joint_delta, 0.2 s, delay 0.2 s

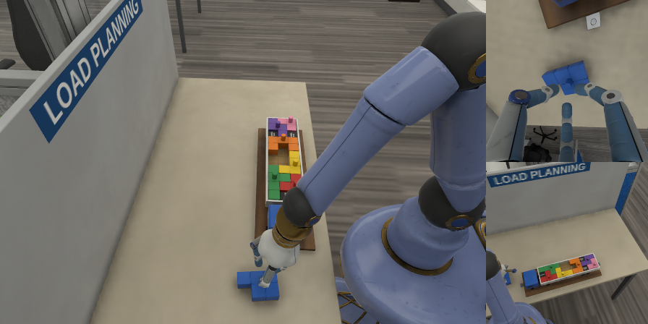R joints 3 18 15 137 -18 15 -108, 413 71 91, 20 4 -98, -71 70 -12, 30, tips 0 -23 146, 20 11 146, -20 11 146. Torso joints 589. Base. Camera 454 403 803, 4 -69 -72, -100 -6 1

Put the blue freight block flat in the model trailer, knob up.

R482609490391535619462493t500504500i496498500m504498500
